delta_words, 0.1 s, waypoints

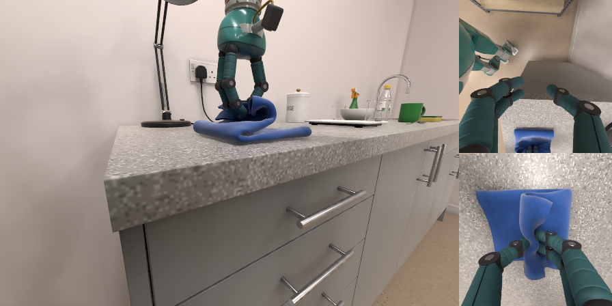R 23 -11 327, 0 100 1, -84 1 -54, 5, tips 0 -17 146, 12 5 147, -12 6 147. L -246 -85 159, 0 100 0, -52 0 86, 36, tips 0 27 145, 12 -26 146, -12 -26 147. Camera 951, 0 22 98, 100 0 0

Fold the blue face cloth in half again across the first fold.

R right 4 cw 1 close 5t500512496i500491496m500489495 L right 0 tipaway 0 open 1t500500500i500500500m500500500
